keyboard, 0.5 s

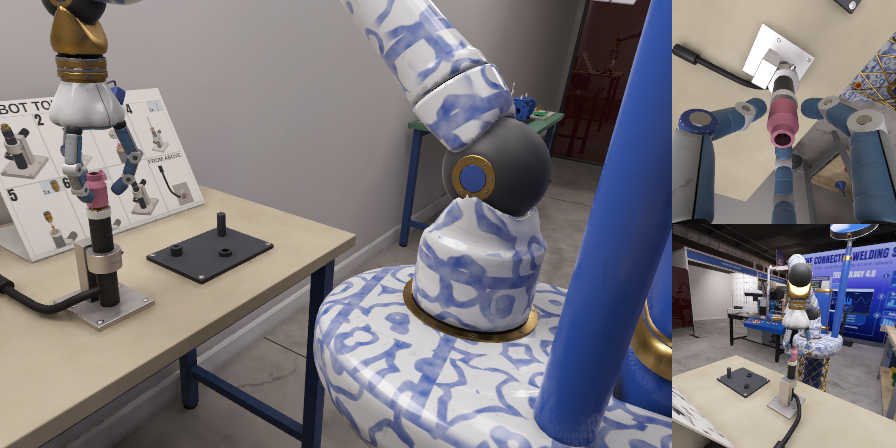R -328 245 672, -1 100 0, 85 0 -53, 37, tips 0 -27 147, 23 13 146, -23 13 147. Camera 450, 3 38 92, 100 -7 0

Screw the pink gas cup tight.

> a1 x10 thumb 0 5 1 index -4 -2 0 middle 4 -2 0
